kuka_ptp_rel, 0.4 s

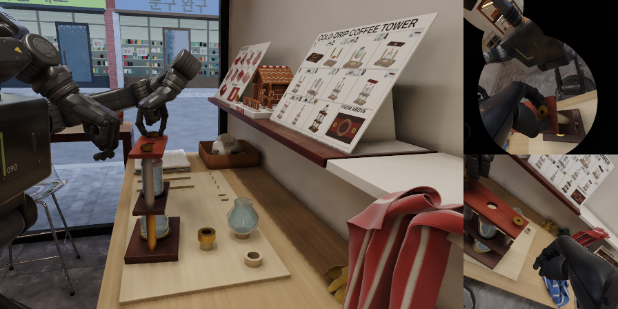R joints 139 51 -96 132 93 -81 72, 367 -141 1093, 0 0 -100, 98 17 0, 0, tips 14 62 114, 22 43 122, 5 36 117, -10 43 56, -22 41 51. L joints 109 34 -79 84 139 -109 -83, 402 132 1090, 0 0 -100, 86 51 0, 23, tips 14 -25 124, 24 -63 125, 6 -63 126, -10 -43 56, -22 -42 51. Torso joints 236. Base. Camera 642 -770 1281, 0 96 -27, 100 1 2

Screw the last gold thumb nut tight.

R: PTP_REL {A1 -0.03, A2 0.06, A3 -0.01, A4 -0.06, A5 -0.01, A6 0.01, A7 -0.11}
L: PTP_REL {A1 3.12, A2 9.09, A3 -3.37, A4 8.83, A5 -1.94, A6 17.43, A7 21.95}
L: GRIP(28.4)
L: SET_thumb({thumb_x 0.3, thumb_y 7.5, thumb_z 1.1})
L: SET_index({index_x 0.3, index_y -5.4, index_z 1.1})
L: SET_middle({middle_x 0.2, middle_y -7.8, middle_z 2.4})
